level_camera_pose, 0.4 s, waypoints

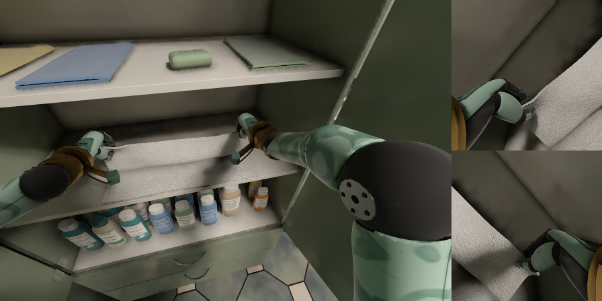R 44 314 427, -14 83 54, -22 -56 80, 0, tips 12 32 105, 16 44 106, 4 44 106. L -308 315 347, -11 83 54, 17 55 -81, 2, tips 13 -34 103, 18 -49 105, 4 -49 104. Camera 1332, 0 67 74, 100 0 0
R511579357486583554478444580000t500500500i500500500m500500500 L423579337489583554517555419002t500500500i500500500m500500500

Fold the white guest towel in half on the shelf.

R508575370482573566481432571000t501515495i500490496m500495498 L420575350486573567515568428000t500495498i500506498m500501499
